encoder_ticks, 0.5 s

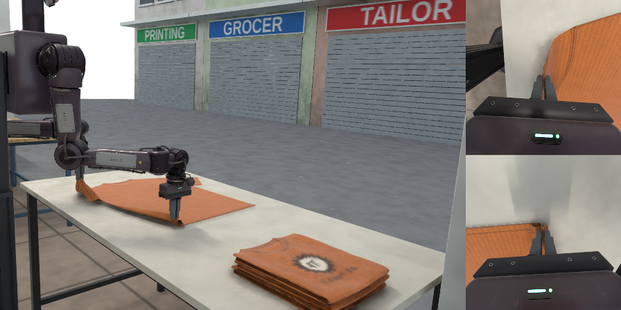R joints 0 -2 40 93 -44 -93 -90, 377 -404 40, -1 1 -100, -100 -7 1, 5. L joints -29 16 -28 127 -6 -94 -48, 248 103 94, 0 0 -100, 100 7 0, 4. Torso joints 860. Base. Camera -454 -1584 524, 67 72 -18, 74 -68 5
2050,2020,2508,3103,1547,991,1020,5,1720,2233,1731,3490,1977,977,1503,4,860,0,0,2048

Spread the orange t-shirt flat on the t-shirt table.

2091,2027,2496,3092,1555,942,1024,7,1825,2109,1798,3480,1972,829,1398,6,860,0,0,2048
